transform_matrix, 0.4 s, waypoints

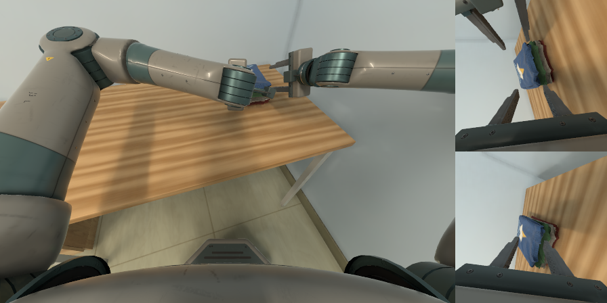R 723 -183 152, 83 29 -48, -45 -16 -88, 66. L 666 -33 152, 89 -4 -46, -46 2 -89, 65. Base. Head 0 52. Camera 131 -2 440, 62 0 -79, 0 -100 0
right matrix: 0.330 -0.451 0.829 0.723 -0.944 -0.159 0.289 -0.183 0.002 -0.878 -0.478 0.152; gripper: 0.066
left matrix: -0.051 -0.459 0.887 0.666 -0.999 0.024 -0.045 -0.033 -0.001 -0.888 -0.460 0.152; gripper: 0.065
base: 0.000 0.000 0.000
head: -0.001 0.901

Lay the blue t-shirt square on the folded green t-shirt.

right matrix: 0.319 -0.599 0.735 0.717 -0.948 -0.206 0.244 -0.175 0.005 -0.774 -0.633 0.224; gripper: 0.089
left matrix: -0.053 -0.622 0.781 0.651 -0.999 0.036 -0.039 -0.008 -0.003 -0.782 -0.623 0.224; gripper: 0.089
